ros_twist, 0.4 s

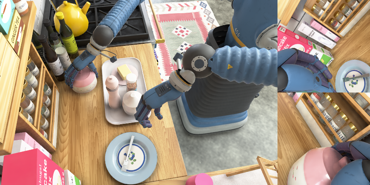R 952 182 936, 18 9 -98, 87 44 20, 116, tips 16 -21 141, 23 110 141, 6 112 141, -11 110 138. L 700 520 1134, 6 18 -98, -98 -16 -9, 29, tips 15 -19 144, 23 -63 142, 6 -64 142, -10 -65 137. Camera 800 808 1730, -9 -54 -83, -99 16 1

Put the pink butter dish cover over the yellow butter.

right_twist: {linear: {x: 0.002, y: -0.001, z: 0.011}, angular: {x: 0.00, y: 0.00, z: 0.00}}
right_gripper: {position: 0.102}
right_thumb: {thumb_x: -0.005, thumb_y: -0.003, thumb_z: -0.003}
right_index: {index_x: 0.000, index_y: 0.000, index_z: 0.000}
right_middle: {middle_x: 0.000, middle_y: 0.000, middle_z: 0.000}
right_ring: {ring_x: 0.002, ring_y: -0.004, ring_z: 0.000}
left_twist: {linear: {x: 0.000, y: 0.000, z: 0.000}, angular: {x: 0.00, y: 0.00, z: 0.00}}
left_gripper: {position: 0.030}
left_thumb: {thumb_x: 0.000, thumb_y: 0.000, thumb_z: 0.000}
left_index: {index_x: 0.000, index_y: 0.000, index_z: 0.000}
left_middle: {middle_x: 0.000, middle_y: 0.000, middle_z: 0.000}
left_ring: {ring_x: 0.000, ring_y: 0.000, ring_z: 0.000}
